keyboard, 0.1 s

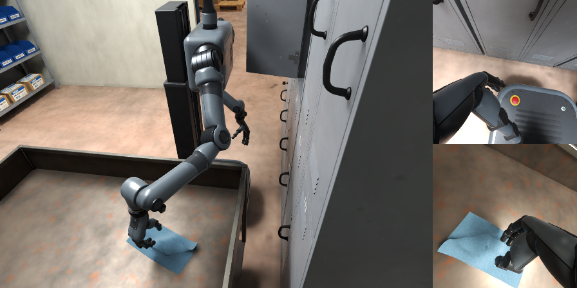R -266 825 551, 29 88 39, -52 48 -70, 34, tips 17 22 124, 26 72 125, 6 72 125, -13 40 66. L 91 1059 1383, -43 69 -58, -71 -65 -25, 96, tips 17 13 122, 29 -106 123, 6 -107 125, -18 -107 121. Camera 1501, -4 62 79, 100 6 0

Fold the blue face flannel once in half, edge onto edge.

R> d2 r3 w3 k3 j2 x6 thumb 0 2 -1 index 0 -1 0 middle 0 -1 -1
